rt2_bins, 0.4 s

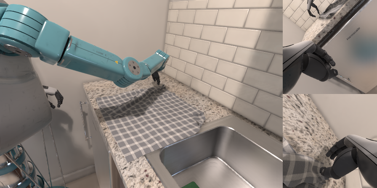R 649 -457 960, 25 -20 -95, 82 56 9, 34, tips 16 23 124, 21 71 125, 4 74 125. L 308 32 861, 12 -13 -98, -66 73 -18, 10, tips 15 -34 124, 21 -59 125, 4 -60 125. Camera -243 -619 1324, 85 25 -46, 30 -95 5

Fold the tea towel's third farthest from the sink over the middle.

0 111 117 142 144 139 87 171 128 129 128 129 129 128 128 127 128 128 128 128 128 128 128 229 128 128 128 128 128 128 128 128 128
